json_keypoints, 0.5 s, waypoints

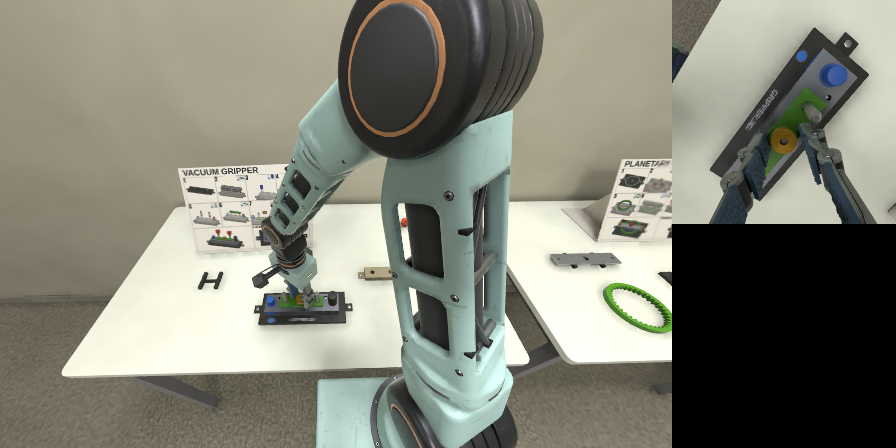R 312 223 77, 0 0 -100, 61 79 0, 38. Base. Camera 1 133 676, 70 -2 -71, -2 -100 0
{"arm": {"points": [312.1, 223.1, 197.1, 294.4, 200.1, 77.1, 329.9, 246.2, 77.2]}, "base": [0.0, 0.0, 0.000]}

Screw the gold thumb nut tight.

{"arm": {"points": [312.2, 222.6, 196.6, 298.7, 204.7, 76.6, 326.0, 240.6, 76.6]}, "base": [0.0, 0.1, 0.000]}
